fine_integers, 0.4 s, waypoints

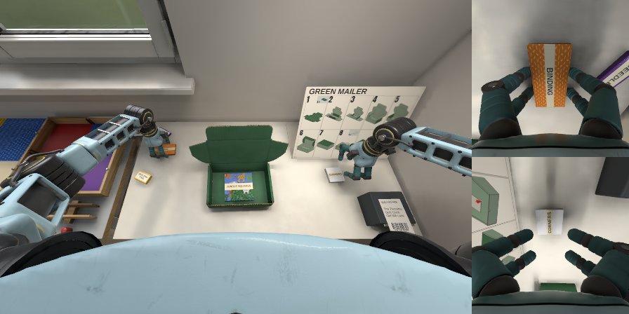R 391 -417 873, 0 1 -100, -100 -7 0, 44, tips 19 -30 115, 19 30 114, -19 30 114, -19 -30 114. L 516 326 794, 0 0 -100, 100 7 0, 52, tips 19 33 131, 19 -35 131, -19 -34 131, -19 34 131. Base. Head 0 62. Camera 117 -2 1473, 47 0 -88, 0 -100 0
39091,-41746,87312,-22938,21338,61,4397,1857,-2982,11452,1857,3035,11444,-1857,2987,11419,-1857,-2986,11415,51610,32592,79410,-21402,-22971,-37,5180,1856,3310,13070,1857,-3490,13080,-1857,-3440,13067,-1857,3404,13069,0,0,0,-10,10827

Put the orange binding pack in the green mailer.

39145,-41700,87318,-22947,21343,61,5750,1857,-4040,12351,1857,4085,12345,-1857,4087,12319,-1857,-4086,12315,51584,32595,79205,-21402,-22963,-14,3352,1856,159,11994,1857,1070,11172,-1857,1032,11258,-1857,-988,11260,-5,-9,1,-8,10821
